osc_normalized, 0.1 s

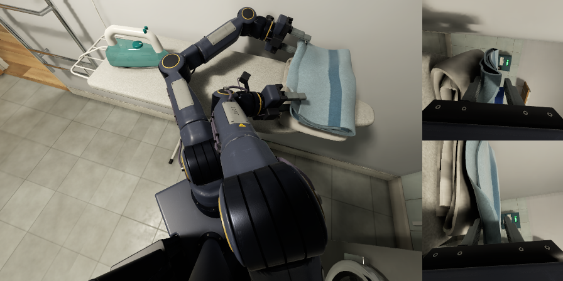R 371 235 997, 95 -26 -19, 16 -15 98, 45. L 565 428 998, 68 -72 -17, 12 -12 99, 45. Camera 0 59 1404, 20 39 -90, 89 -46 0

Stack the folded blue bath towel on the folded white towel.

[-0.051, 0.050, 0.005, 0.000, 0.000, 0.000, 0.18, -0.045, 0.048, 0.000, 0.000, 0.000, 0.000, 0.18]
